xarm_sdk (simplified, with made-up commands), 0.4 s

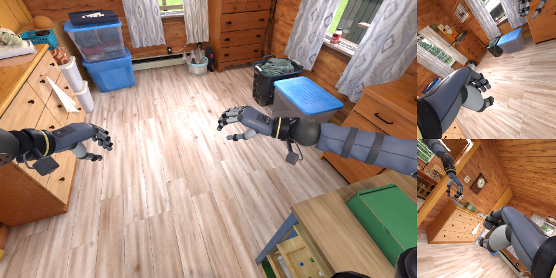R 523 -159 232, 39 63 -67, 36 57 74, 30, tips 15 25 124, 21 69 125, 4 69 125, -12 70 121, -28 72 109. L 532 202 222, 20 -17 -97, -74 62 -26, 20, tips 15 -29 124, 21 -64 126, 4 -64 126, -12 -65 122, -27 -67 109. Base. Head -12 46. Camera 129 -17 632, 68 -15 -72, -22 -98 0
right.set_servo_cartesian([522.8, -159.4, 232.4, 132.3, 0.1, 148.0])
right.set_gripper_position(264)
right.move_thumb(15.2, 24.6, 124.5)
right.move_index(21.1, 69.5, 125.2)
right.move_middle(3.9, 69.3, 125.0)
right.move_ring(-12.4, 69.6, 121.5)
right.move_little(-27.5, 72.2, 109.3)
left.set_servo_cartesian([531.6, 202.3, 221.9, -165.0, -0.1, -129.8])
left.set_gripper_position(175)
left.move_thumb(15.2, -29.4, 124.2)
left.move_index(21.2, -64.3, 125.8)
left.move_middle(4.1, -64.0, 125.7)
left.move_ring(-12.3, -64.7, 121.9)
left.move_little(-27.3, -66.8, 109.1)
base.move(0.0, 0.0, 0.0)
head.move(-12.5, 46.0)

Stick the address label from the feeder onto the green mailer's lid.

right.set_servo_cartesian([522.4, -161.8, 232.0, 132.2, 0.1, 148.0])
right.set_gripper_position(266)
right.move_thumb(15.3, 24.4, 124.5)
right.move_index(21.1, 69.7, 125.3)
right.move_middle(4.0, 68.9, 125.1)
right.move_ring(-12.4, 69.4, 121.5)
right.move_little(-27.4, 72.0, 109.3)
left.set_servo_cartesian([531.7, 201.4, 221.7, -165.1, 0.0, -129.8])
left.set_gripper_position(177)
left.move_thumb(15.3, -29.1, 124.2)
left.move_index(21.2, -64.3, 125.3)
left.move_middle(4.1, -64.0, 125.2)
left.move_ring(-12.4, -65.5, 121.9)
left.move_little(-27.3, -66.5, 109.1)
base.move(-41.4, 1.2, -3.6)
